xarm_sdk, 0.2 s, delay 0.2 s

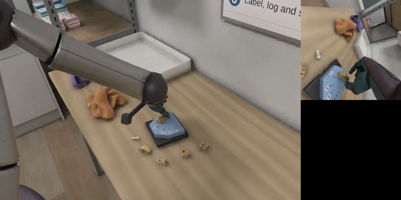R 579 88 67, 43 -14 -89, 29 96 -1, 12, tips 15 28 124, 15 66 125, 6 43 74, -10 40 66, -21 39 60. Camera 134 -365 604, 53 60 -60, 68 -72 -12
arm.set_servo_cartesian([579.4, 88.3, 66.7, -179.6, 27.1, 163.1])
arm.set_gripper_position(104)
arm.move_thumb(15.1, 27.7, 124.3)
arm.move_index(15.2, 65.9, 125.5)
arm.move_middle(6.2, 43.0, 73.8)
arm.move_ring(-10.1, 39.8, 66.2)
arm.move_little(-21.3, 39.5, 59.7)

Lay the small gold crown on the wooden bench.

arm.set_servo_cartesian([579.8, 87.9, 58.3, -179.6, 27.1, 163.1])
arm.set_gripper_position(107)
arm.move_thumb(14.3, 27.3, 124.4)
arm.move_index(14.7, 65.8, 125.4)
arm.move_middle(5.8, 43.2, 73.2)
arm.move_ring(-10.2, 39.9, 66.4)
arm.move_little(-21.0, 38.7, 59.0)
